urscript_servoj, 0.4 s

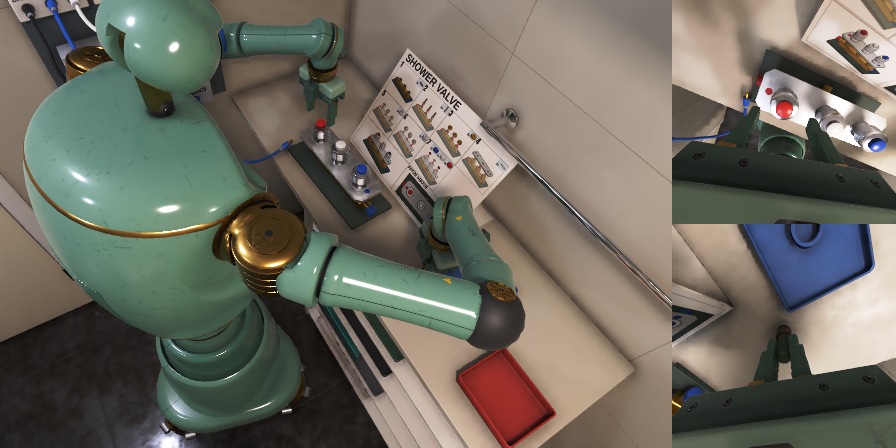R joints 100 65 -119 109 -120 75 -124, 422 -348 851, 0 0 -100, -50 -86 0, 15. L joints 77 23 -66 95 122 -135 116, 491 97 967, 0 0 -100, 0 -100 0, 64. Torso joints 321. Base. Camera -110 -510 1762, 42 36 -84, 71 -70 6
servoj([1.7385, 1.1295, -2.0853, 1.9087, -2.0995, 1.3136, -2.1683]) # right
rq_move(219) # right
servoj([1.3356, 0.4029, -1.1535, 1.6649, 2.1244, -2.3568, 2.0224]) # left
rq_move(107) # left
set_torso([0.321])
set_base([0.000, 0.000, 0.0000])

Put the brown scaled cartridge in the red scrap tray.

servoj([1.7471, 1.1322, -2.0836, 1.9143, -2.0983, 1.3244, -2.1719]) # right
rq_move(255) # right
set_base([0.000, 0.000, 0.0003])
